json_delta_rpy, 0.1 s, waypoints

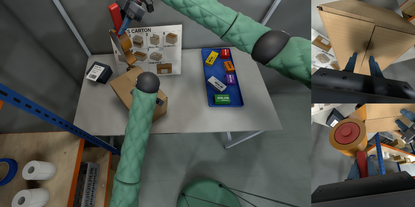R 973 20 430, -1 72 -69, -98 -14 -13, 22. L 786 52 208, 43 2 -90, -6 100 0, 36. Base. Camera 414 157 845, 40 -19 -90, -52 -85 -6

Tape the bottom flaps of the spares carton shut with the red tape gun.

{"right": {"position": {"x": 31.2, "y": 28.7, "z": -2.4}, "rotation": {"roll": 0.2, "pitch": 5.4, "yaw": -1.5}, "grip": 0.00}, "left": {"position": {"x": 0.1, "y": 0.9, "z": -10.6}, "rotation": {"roll": -0.1, "pitch": 0.4, "yaw": 0.0}}, "base": {"forward": 0.3, "left": 0.1, "turn_left": 0.0}}
